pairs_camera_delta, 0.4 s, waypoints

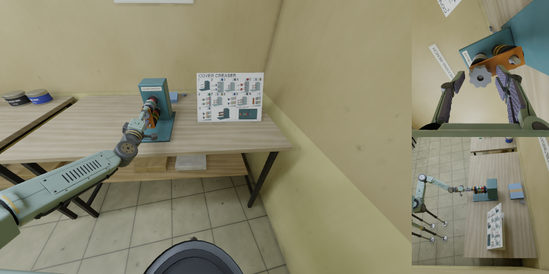R -289 -102 648, -6 -65 76, -40 71 58, 64. Base. Head -12 40. Camera 510, 0 -76 -64

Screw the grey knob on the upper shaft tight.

position x=+0 y=-1 z=-1 rotation rx=+1.4 ry=+16.0 rz=-19.0 grip=-1
